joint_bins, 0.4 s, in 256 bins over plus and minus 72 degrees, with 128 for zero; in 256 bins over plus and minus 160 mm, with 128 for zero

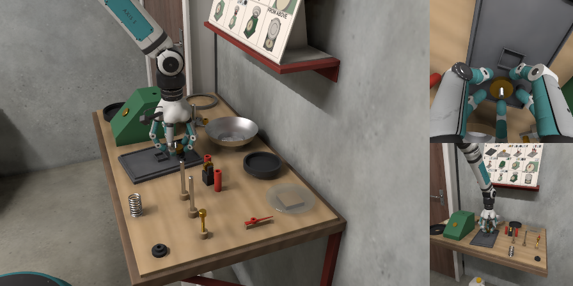R joints 22 64 81 1 36 -73, 621 -222 52, 0 1 -100, 63 78 1, 52, tips 0 -34 146, 32 -10 147, 20 27 147, -20 27 146, -33 -11 147. Torso joints 861. Base. Camera 205 -1087 604, 46 73 -50, 84 -54 -1

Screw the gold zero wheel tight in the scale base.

128 128 128 128 128 74 83 128 128 128 128 128 128 128 128 128 128 128 128 128 128 128 128 128 128 128
